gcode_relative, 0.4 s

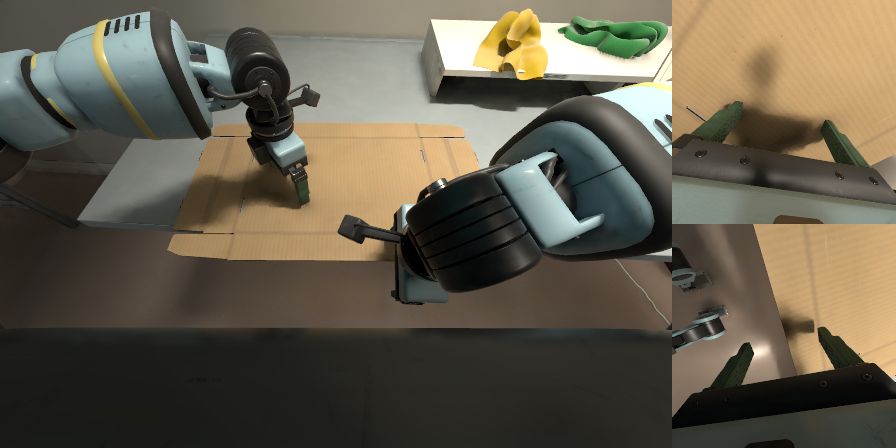R 349 -100 25, 26 0 -97, 96 -4 26, 90. L 529 97 15, 1 -1 -100, -82 -58 0, 110. Base. Head 0 60. Camera 211 0 388, 50 0 -87, 0 -100 0

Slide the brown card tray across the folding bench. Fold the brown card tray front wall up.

T2 G91 G1 X-0.7 Y11.0 Z31.7 A0.2 B-0.1 C1.9 S110.0
